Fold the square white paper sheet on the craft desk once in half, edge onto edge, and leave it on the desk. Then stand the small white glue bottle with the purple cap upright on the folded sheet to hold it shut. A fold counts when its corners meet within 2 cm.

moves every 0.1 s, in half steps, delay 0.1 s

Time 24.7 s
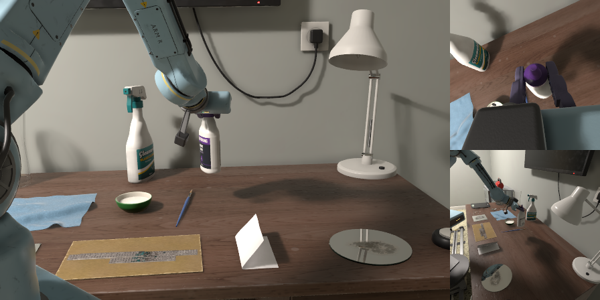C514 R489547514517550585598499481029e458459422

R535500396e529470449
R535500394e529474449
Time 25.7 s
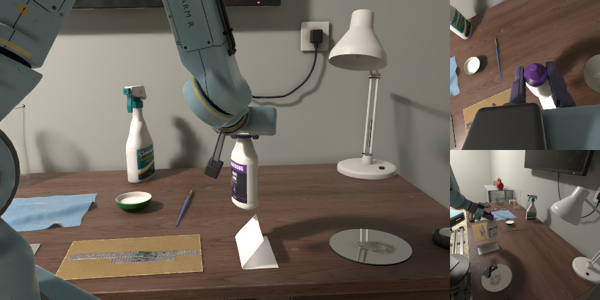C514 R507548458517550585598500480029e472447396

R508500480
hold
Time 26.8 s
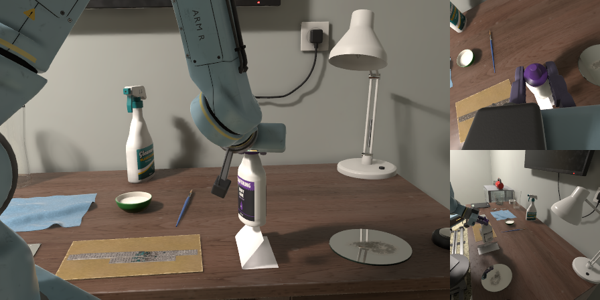C514 R509554454517550585598500481029e477452399

R509542501
R506534500
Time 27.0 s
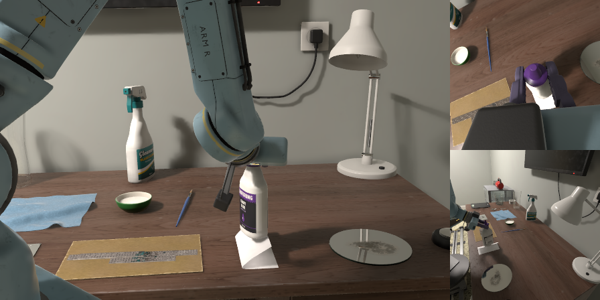C514 R510561454517550585598500481029e483458403

R504528499
R501524497
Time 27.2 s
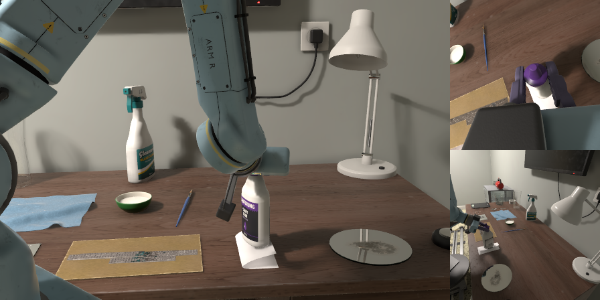C514 R510565454517550585598500481029e486461404

R502516499
R500508500
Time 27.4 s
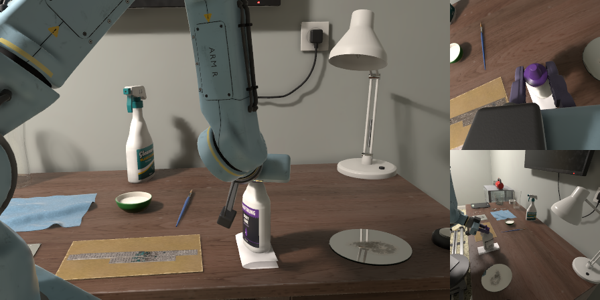C514 R511567454517550585598500481029e487462405

R500502500
R500500500500498500518
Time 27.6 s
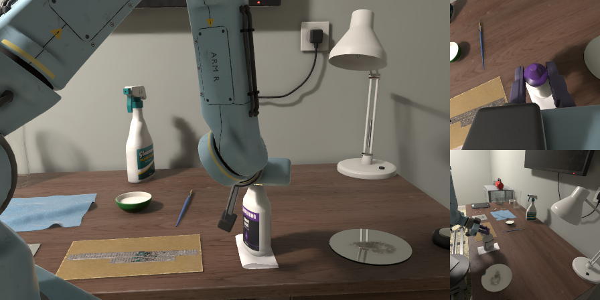C514 R511568454517550585598500481029e487463406

R500500500
hold
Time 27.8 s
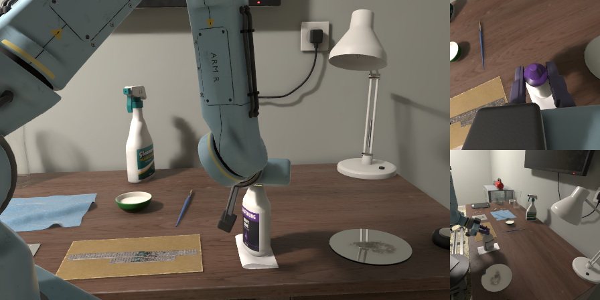C514 R511568454516550585598500481033e488463405

hold
hold
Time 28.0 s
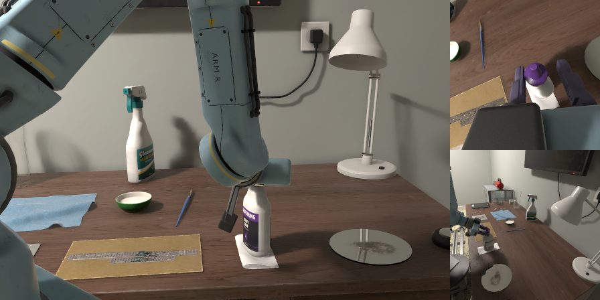C514 R511568454516550585598500481047e488463405

hold
R497498497
R494496494
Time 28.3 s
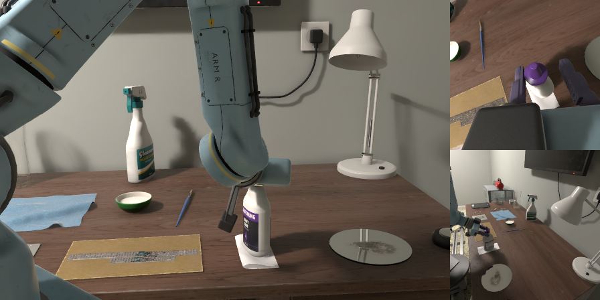C514 R511568454516550585598500481047e488463405

R490488482
R486478471500500500503
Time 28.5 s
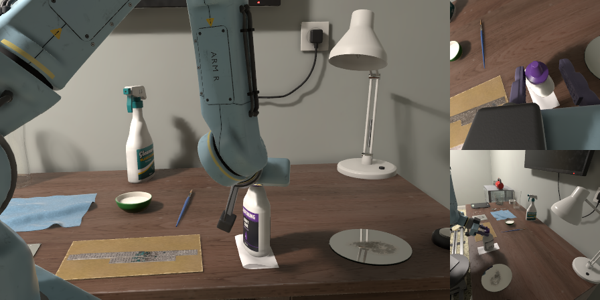C514 R510567454516550585598500482047e487462405

R485464459e475464473
R486454448500500500513e469454460
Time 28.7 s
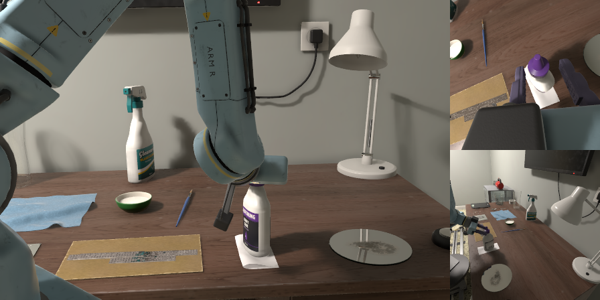C514 R508564449516550585598500481050e485458401

R486442441
R489434438500500500514
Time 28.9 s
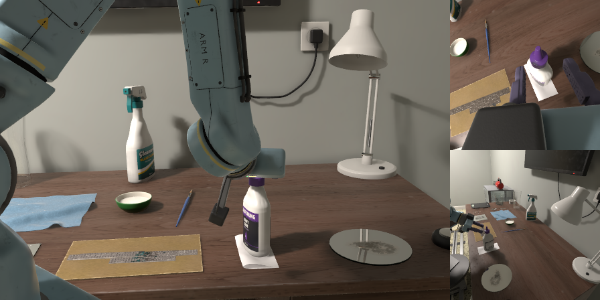C514 R507560445516550585598500481056e483455399

R488434443
R492440448498500501505
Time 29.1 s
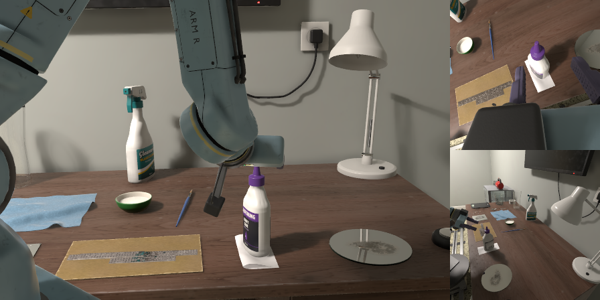C514 R505551437517550585598499481070e475446388

R496458465
R498480484
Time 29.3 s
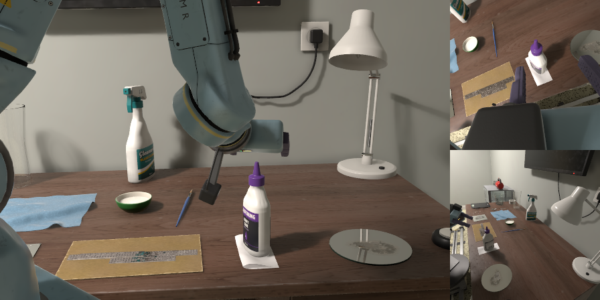C514 R504545431517550585598499481072e470442382

hold
hold
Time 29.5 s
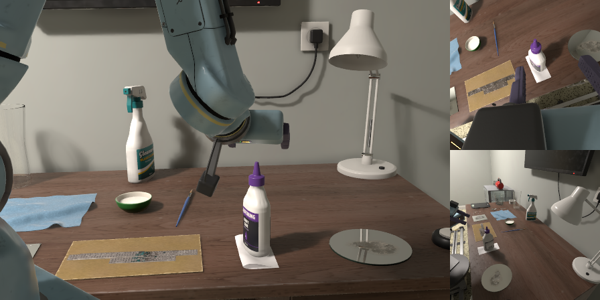C514 R504544430516551585598500481072e470441382

hold
hold
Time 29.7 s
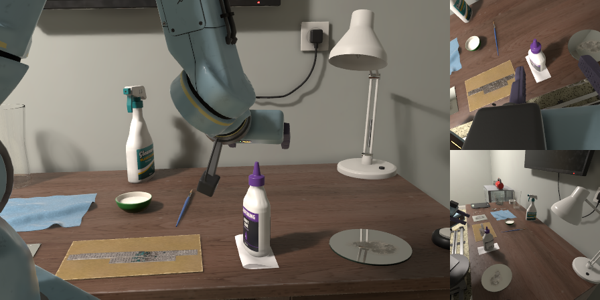C514 R504544430516551585598500481072e470441382

hold
hold
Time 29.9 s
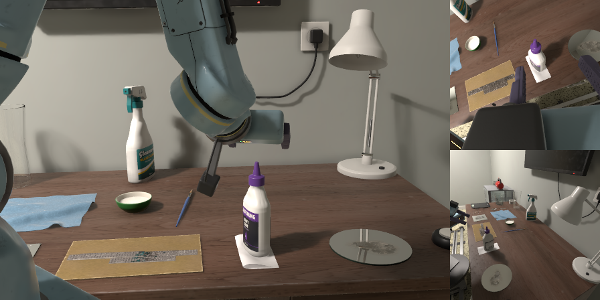C514 R504544430516551585598500481072e470441382

hold
hold
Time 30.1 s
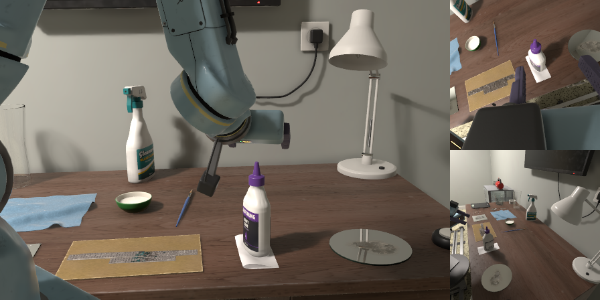C514 R504544430516550585598500481072e470441382

hold
hold
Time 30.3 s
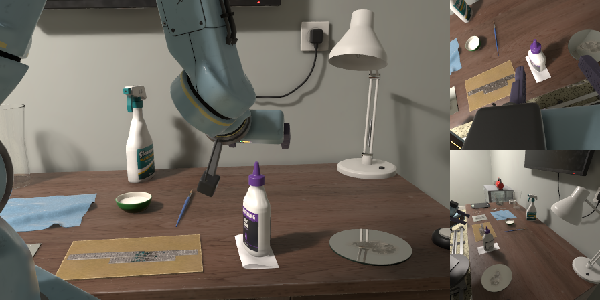C514 R504544430516550585598500481072e470441382

done
